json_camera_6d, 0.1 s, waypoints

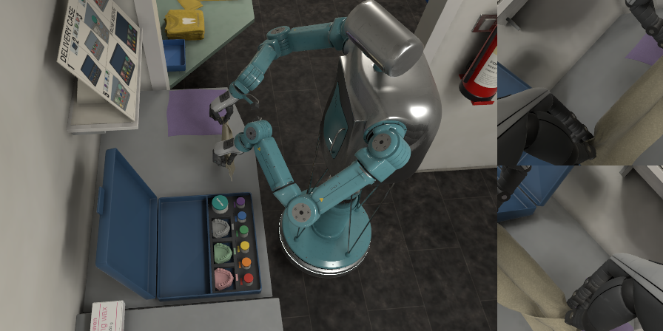R -98 -166 1664, -3 54 84, -99 13 -11, 1, tips 14 36 124, 21 50 126, 4 54 125. L -80 -14 1567, -2 54 84, 100 2 2, 1, tips 15 -35 125, 21 -51 126, 5 -52 125. Base. Camera 1454, 4 -54 -84
{"right": {"position": [-0.098, -0.166, 1.664], "rotation": [0.170, 0.833, -0.526, -0.985, 0.128, -0.115], "gripper": 0.001, "thumb": [0.014, 0.036, 0.124], "index": [0.021, 0.050, 0.126], "middle": [0.004, 0.054, 0.125]}, "left": {"position": [-0.080, -0.014, 1.567], "rotation": [0.006, -0.842, 0.539, 1.000, 0.019, 0.017], "gripper": 0.001, "thumb": [0.015, -0.035, 0.125], "index": [0.021, -0.051, 0.126], "middle": [0.005, -0.052, 0.125]}, "base": [0.000, 0.000, 0.000]}

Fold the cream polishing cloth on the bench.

{"right": {"position": [-0.097, -0.166, 1.666], "rotation": [0.161, 0.837, -0.523, -0.986, 0.116, -0.117], "gripper": 0.000, "thumb": [0.016, 0.046, 0.121], "index": [0.020, 0.043, 0.123], "middle": [0.004, 0.052, 0.124]}, "left": {"position": [-0.081, -0.014, 1.568], "rotation": [0.005, -0.842, 0.539, 0.999, 0.023, 0.027], "gripper": 0.000, "thumb": [0.016, -0.048, 0.121], "index": [0.021, -0.042, 0.122], "middle": [0.004, -0.048, 0.124]}, "base": [0.000, 0.000, 0.000]}
